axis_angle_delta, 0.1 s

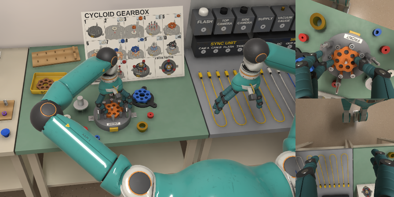R 346 -136 205, 0 0 -100, 0 100 0, 126, tips 0 -75 146, 12 74 147, -12 74 147. L 512 272 59, -7 -6 -100, -27 96 -4, 63, tips 0 32 145, 12 -62 147, -12 -35 147. Base. Camera -420 301 1081, 68 -12 -72, -13 -99 4

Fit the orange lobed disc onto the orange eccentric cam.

right position: 0.0 0.0 0.0
left position: 0.0 0.0 -0.1; gripper: 7.9; thumb: 0.0 1.3 -0.1; index: 0.0 0.0 0.0; middle: 0.0 -1.3 -0.1
base: 0.0 0.0 0.0
